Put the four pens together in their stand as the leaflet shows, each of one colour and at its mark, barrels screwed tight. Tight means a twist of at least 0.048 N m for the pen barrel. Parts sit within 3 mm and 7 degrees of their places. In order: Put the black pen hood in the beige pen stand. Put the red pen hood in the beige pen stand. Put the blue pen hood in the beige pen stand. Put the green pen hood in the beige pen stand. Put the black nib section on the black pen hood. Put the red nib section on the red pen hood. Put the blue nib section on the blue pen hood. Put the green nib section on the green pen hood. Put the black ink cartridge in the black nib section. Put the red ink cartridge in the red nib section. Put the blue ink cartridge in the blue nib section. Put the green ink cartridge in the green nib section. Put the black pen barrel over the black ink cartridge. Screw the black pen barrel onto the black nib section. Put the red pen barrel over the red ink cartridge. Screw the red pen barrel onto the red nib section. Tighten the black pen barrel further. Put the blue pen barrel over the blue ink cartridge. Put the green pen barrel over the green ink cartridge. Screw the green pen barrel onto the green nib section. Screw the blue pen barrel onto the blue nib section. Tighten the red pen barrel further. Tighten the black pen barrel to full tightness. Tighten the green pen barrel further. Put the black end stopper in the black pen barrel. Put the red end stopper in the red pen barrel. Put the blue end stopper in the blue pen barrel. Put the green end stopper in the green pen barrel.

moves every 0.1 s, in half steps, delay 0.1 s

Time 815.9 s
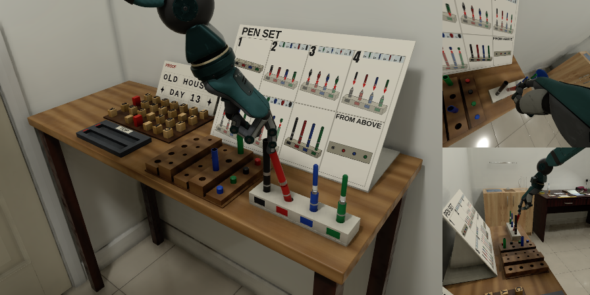C529 R502573389473595518593530480000t533578594i529610621m505540564e412472375

R496514520519554511500
R500514522520556510500i496495502
R502512526520556510500i496495502
R503512525520554510500
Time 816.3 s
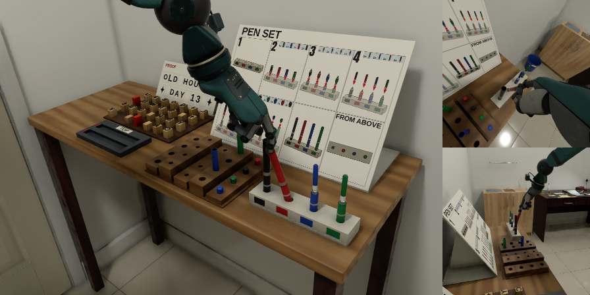C529 R503572394482590540580537453000t533578594i529607622m505540564e411471376

R506512526520554510500i496497501
R506512526520556510500i496499501
R506512526520556510500
R508510525520556510500i496502500
